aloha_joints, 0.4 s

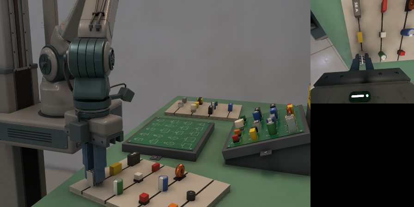R joints 23 39 -37 103 30 48 33, 387 -391 34, 0 0 -100, 96 -29 0, 15. Torso joints 439. Camera 699 -937 327, -32 92 -24, 94 33 1
[0.399, 0.683, -0.645, 1.796, 0.528, 0.846, 0.571, 0.14, 0.439]

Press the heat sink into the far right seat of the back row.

[0.320, 0.591, -0.700, 1.786, 0.458, 0.937, 0.653, 0.00, 0.439]
